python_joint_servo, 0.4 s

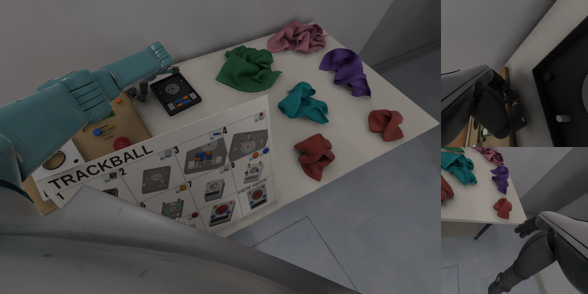R joints -7 53 26 130 54 -84 18, 392 -410 189, 0 0 -100, 100 0 0, 96, tips 15 -12 123, 21 106 124, 4 106 125. L joints 59 30 -58 40 18 -91 80, 511 495 1, -39 14 -91, -25 -97 -5, 3, tips 17 -33 107, 18 -57 108, 7 -44 74. Torso joints 331. Base. Head 20 60. Camera 122 23 570, 47 17 -87, 34 -94 0
right.servo_j([-0.120, 0.930, 0.458, 2.271, 0.935, -1.467, 0.321])
right.gripper.move(0.096)
right.move_thumb(0.015, -0.012, 0.123)
right.move_index(0.021, 0.106, 0.124)
right.move_middle(0.004, 0.106, 0.125)
left.servo_j([1.028, 0.519, -1.019, 0.693, 0.321, -1.581, 1.396])
left.gripper.move(0.003)
left.move_thumb(0.017, -0.033, 0.107)
left.move_index(0.018, -0.057, 0.108)
left.move_middle(0.007, -0.044, 0.074)
torso.move(0.331)
base.move(0.000, 0.000, 0.000)
head.move(0.349, 1.049)

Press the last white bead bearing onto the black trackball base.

left.servo_j([1.028, 0.518, -1.019, 0.691, 0.321, -1.580, 1.396])
left.gripper.move(0.000)
left.move_thumb(0.018, -0.036, 0.105)
left.move_index(0.020, -0.053, 0.106)
left.move_middle(0.007, -0.044, 0.069)
head.move(0.348, 1.051)
